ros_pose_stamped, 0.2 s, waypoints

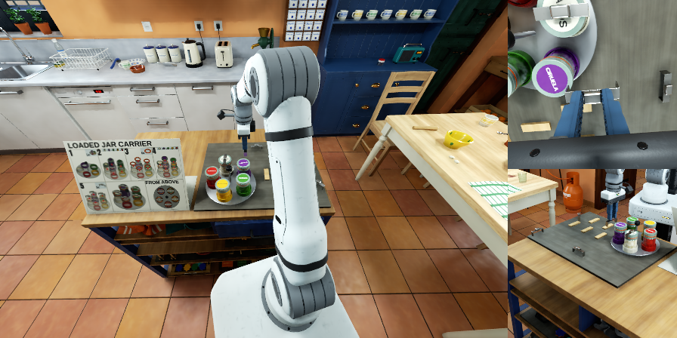R 611 -19 169, 0 -1 -100, 97 -26 1, 21. Camera 0 127 686, 65 -20 -73, -29 -96 0
pose: {position: {x: 0.6108, y: -0.0190, z: 0.1686}, orientation: {x: 0.793, y: 0.609, z: 0.000, w: 0.003}}
gripper: {position: 0.0210}

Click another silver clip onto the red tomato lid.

pose: {position: {x: 0.5920, y: 0.0344, z: 0.1848}, orientation: {x: 0.793, y: 0.609, z: 0.001, w: 0.001}}
gripper: {position: 0.0100}
